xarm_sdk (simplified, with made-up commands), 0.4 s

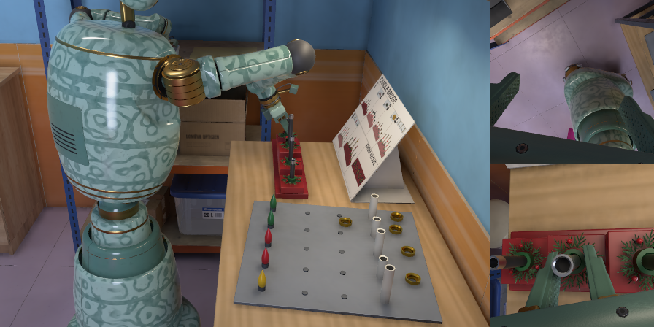R 543 -228 104, 40 -29 -87, -59 -80 0, 26. L 399 262 183, 0 0 -100, 0 -100 0, 110. Base. Camera -768 -1257 849, 65 60 -47, 69 -72 1
right.set_servo_cartesian([543.5, -227.9, 103.9, -179.8, -30.0, -36.6])
right.set_gripper_position(199)
left.set_servo_cartesian([398.7, 262.0, 182.8, 180.0, 0.1, 0.0])
left.set_gripper_position(850)
base.move(0.0, 0.0, 0.0)

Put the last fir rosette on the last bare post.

right.set_servo_cartesian([543.7, -228.1, 92.0, -179.9, -29.9, -25.6])
right.set_gripper_position(154)
left.set_servo_cartesian([398.5, 261.6, 183.1, 180.0, 0.0, 0.0])
